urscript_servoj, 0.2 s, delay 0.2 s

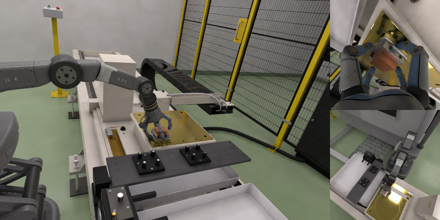R joints -5 75 34 -5 47 -78, 654 41 313, 41 -3 -91, 7 100 0, 75, tips 0 -44 123, 45 0 123, 0 45 123, -44 0 123. Torso joints 24. Camera 308 -660 785, 41 81 -42, 91 -39 14
servoj([-0.0892, 1.3068, 0.6005, -0.0936, 0.8158, -1.3636])
rq_move(103)
set_thumb([0.000, -0.044, 0.123])
set_index([0.045, 0.000, 0.123])
set_middle([0.000, 0.045, 0.123])
set_ring([-0.044, 0.000, 0.123])
set_torso([0.024])

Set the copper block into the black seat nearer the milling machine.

rq_move(135)
set_thumb([0.000, -0.035, 0.123])
set_index([0.046, 0.000, 0.123])
set_middle([0.000, 0.037, 0.124])
set_ring([-0.036, 0.000, 0.123])
